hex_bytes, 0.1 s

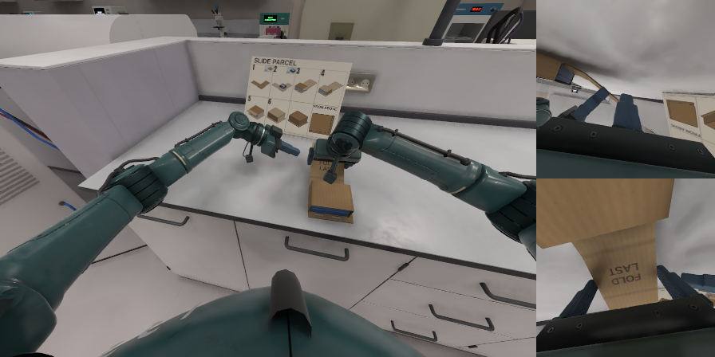R 190 347 450, 10 82 56, -99 0 17, 103. L 92 341 503, 88 47 3, -4 0 100, 0. Base. Camera 1302, 0 68 74, 100 0 0

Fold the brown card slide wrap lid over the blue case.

8127FB7D680375B80216A7DA827845800800800FF0800800800
